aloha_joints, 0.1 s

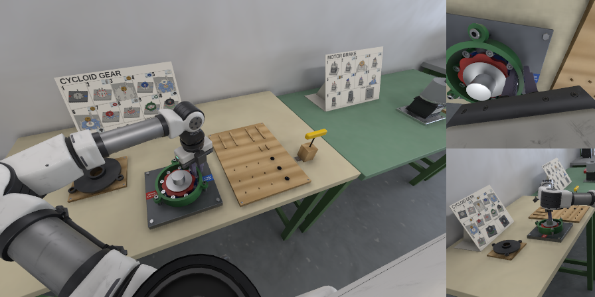R joints -52 101 90 123 80 84 -92, 635 -72 37, -1 1 -100, 35 -94 -1, 15. Torso joints 605. Base. Camera 246 -27 535, 66 -24 -72, -34 -94 0
[-0.899, 1.767, 1.571, 2.149, 1.401, 1.471, -1.598, 0.14, 0.605, 0.000, 0.000, 0.000]

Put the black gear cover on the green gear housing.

[-0.901, 1.775, 1.559, 2.148, 1.389, 1.478, -1.596, 0.22, 0.605, 0.000, 0.000, 0.000]
